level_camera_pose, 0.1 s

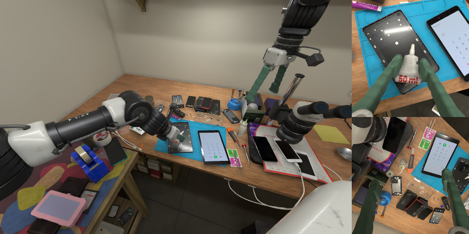R 329 279 444, 0 100 0, -89 0 -46, 124. L 10 506 425, 35 83 44, 79 0 -62, 34. Camera 1327, 0 67 74, 100 0 0
R582570361500600500411500454124 L502627356535583544579500438034

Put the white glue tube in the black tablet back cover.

L503629356534583544579500438026
